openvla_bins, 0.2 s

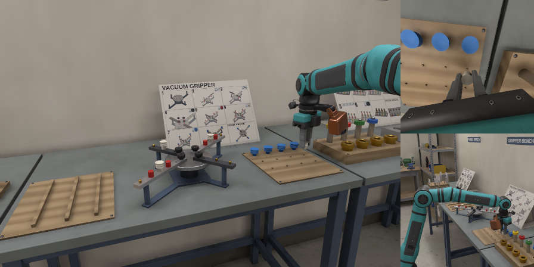R 402 37 1043, 3 95 30, 81 -20 55, 22. Camera 412, -2 -95 -30

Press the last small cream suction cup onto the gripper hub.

128 128 128 128 128 128 0
